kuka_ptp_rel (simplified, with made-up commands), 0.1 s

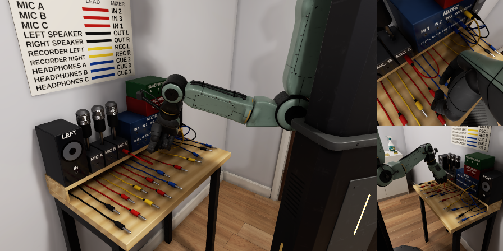R joints -66 -4 108 -14 -89 98, 282 387 115, -23 44 -87, 83 -37 -40, 5, tips 22 39 129, 24 74 131, 8 52 89, -14 49 80. Torso joints 789. Base. Camera -464 469 539, 88 -25 -39, -27 -96 2

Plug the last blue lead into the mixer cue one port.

PTP_REL {A1 0.96, A2 -0.34, A3 0.29, A4 1.47, A5 0.52, A6 -8.52}
